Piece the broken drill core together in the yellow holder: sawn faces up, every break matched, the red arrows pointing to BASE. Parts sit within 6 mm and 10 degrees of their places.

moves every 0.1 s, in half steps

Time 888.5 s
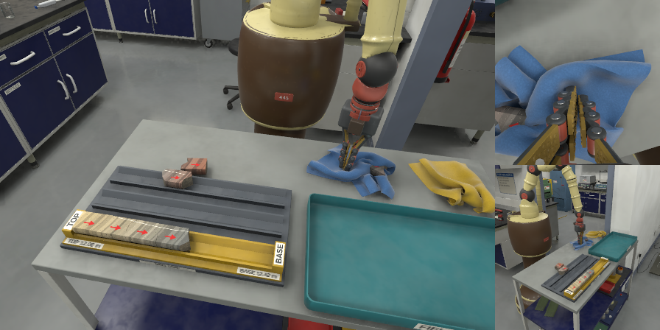C542 R571639408500600501411500546002e562471442

R448494488497468500500
R454496493499474502500
R463496498499480502500
R480496499
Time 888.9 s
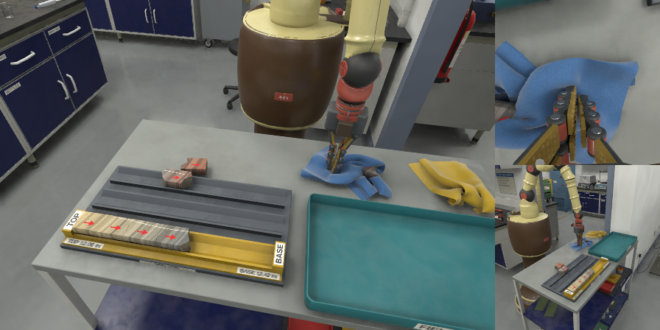C542 R563639406500600500404500529002e556471441

R492498501500496500500
R499498502
hold
hold
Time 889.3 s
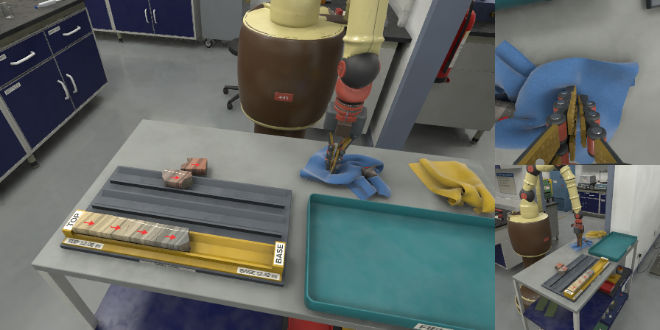C542 R563639406500600500404500529002e555471441

hold
hold
R497480503500500500540
R499460504500502500540
R501442508500508500540
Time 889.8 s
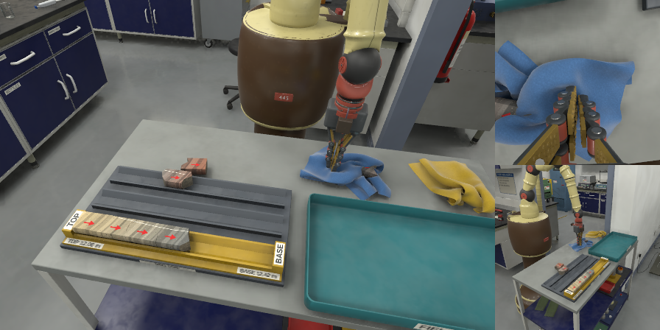C542 R562635406500600500404500529002e555468443

R508440519500516500540
R521458535500532500540
R530484548502546501540
R527514543502542501539
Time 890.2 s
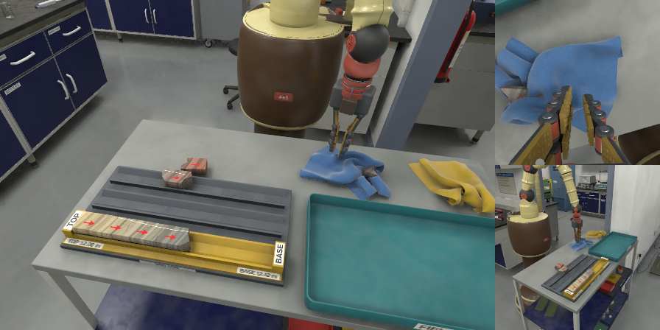C542 R566627413500600500413500549019e557461450

R517530527500528500500
R505540512
R499540504
R499536502
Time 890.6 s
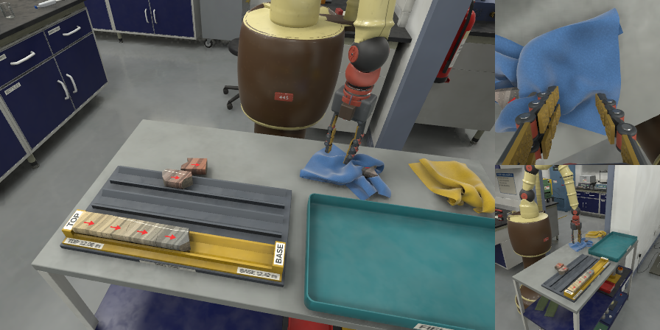C542 R569635416500600500420499559050e560466447

R502530501498502499460
R504518498498502499490
R506510499500500500490
R508504496500498500490
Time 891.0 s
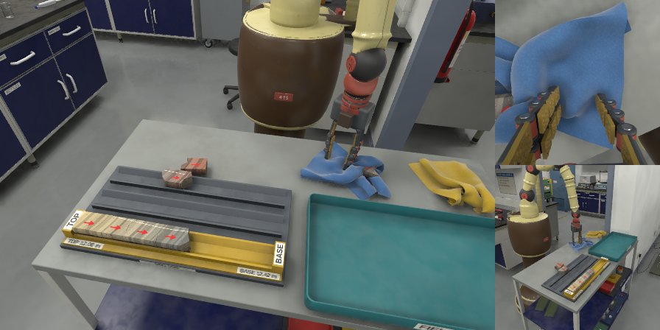C542 R570640415500600500420500560049e561470444

R511502493
R511502493502500501490
R511502493502500501490
R511502493500500500490
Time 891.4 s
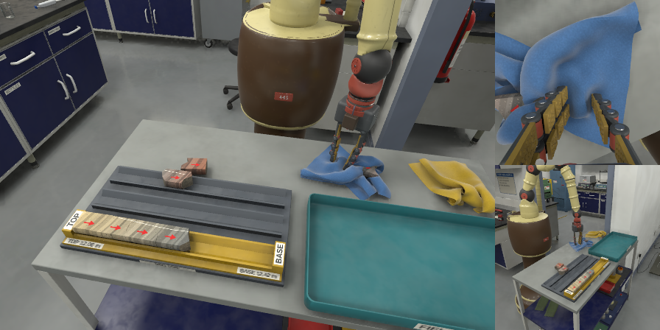C542 R572640413500600500420500560038e563471444

R509500495500500500490
R506500499
R502500501500500500490
R499500502500500500490
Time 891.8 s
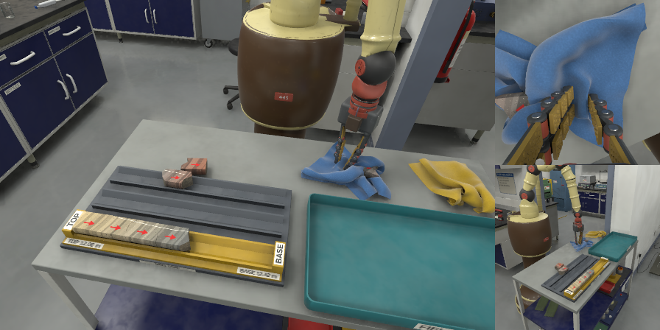C542 R574640413500600500420500560028e564471443

R499500502500500500490
R499500502500500500490
hold
R499500502500500500490
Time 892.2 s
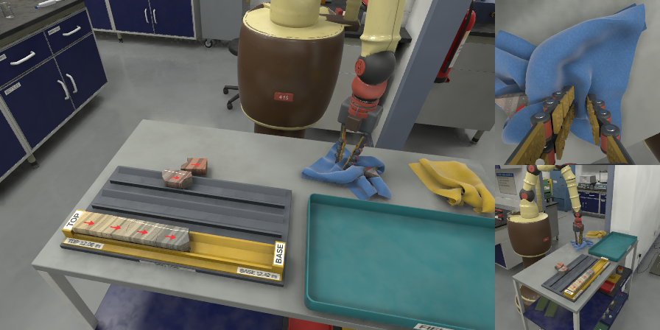C542 R574640413500600500420500560020e563471443

R499500502500500500490
R499500502500500500491
R499500502500500500493
R499500502500498500495
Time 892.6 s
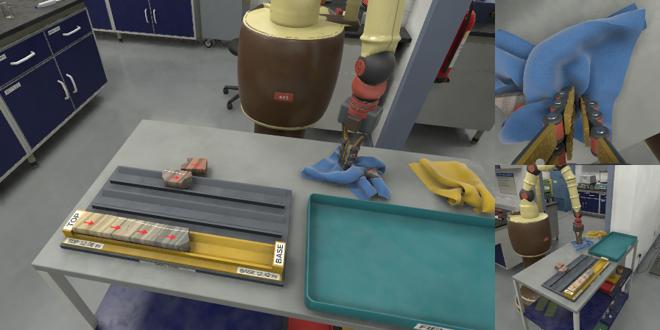C542 R574640413500600500420500560007e563471443

hold
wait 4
R497500503500500500490
hold
hold
